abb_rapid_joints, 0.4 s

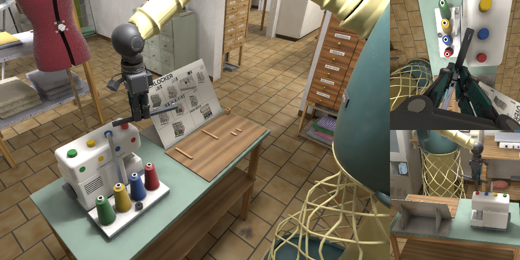R joints 117 9 53 87 -58 -64 16, 778 94 330, -1 -1 -100, 71 -71 0, 14. Torso joints 780. Camera 402 705 794, 24 -76 -61, -95 -30 0
MoveAbsJ [116.8,8.8,53.3,86.7,-57.7,-63.7,16.0], vmax, fine, tool0;
g_MoveTo 13.7;
Set_torso [779.7];

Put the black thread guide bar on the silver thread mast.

MoveAbsJ [112.9,0.6,58.7,71.4,-56.7,-71.1,-0.5], vmax, fine, tool0;
g_MoveTo 7.5;
